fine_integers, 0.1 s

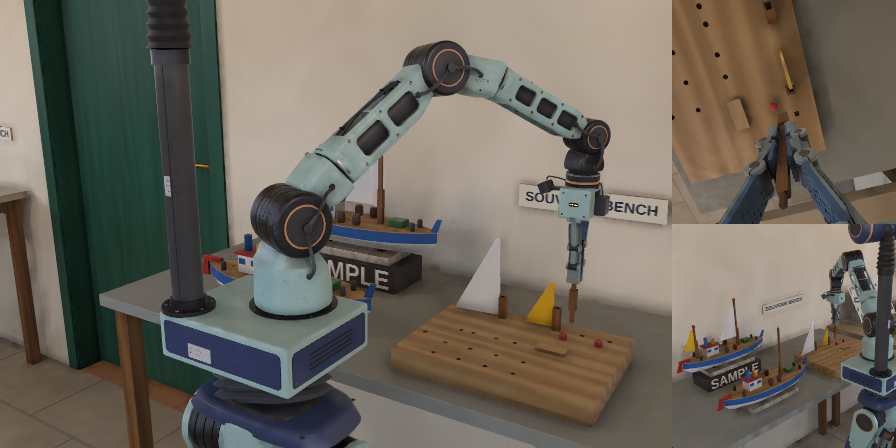R 544 -322 143, 1 0 -100, 100 -1 1, 7. Base. Camera -812 -680 609, 79 55 -26, 57 -82 -1
54376,-32176,14276,22254,22103,68,655,0,0,0

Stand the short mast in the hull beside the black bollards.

51244,-28649,16476,22303,22154,20,0,-9,17,0
